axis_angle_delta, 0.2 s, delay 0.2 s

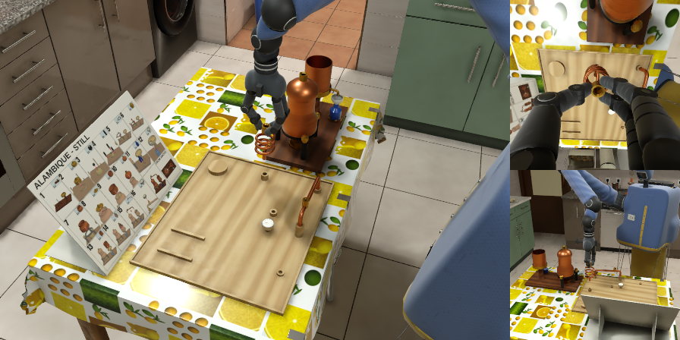R 734 -13 209, 0 1 -100, -92 -39 0, 10, tips 0 -15 176, 15 17 178, -15 17 178. Base. Camera -27 792 1046, 52 -53 -67, -71 -71 0

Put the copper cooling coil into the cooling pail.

position: 1.5 -1.9 5.7; rotation: -0.27 0.95 -0.16 0.2; gripper: 0.0; thumb: 0.0 1.4 -0.6; index: 0.0 -1.1 -0.4; middle: 0.0 -1.2 -0.4
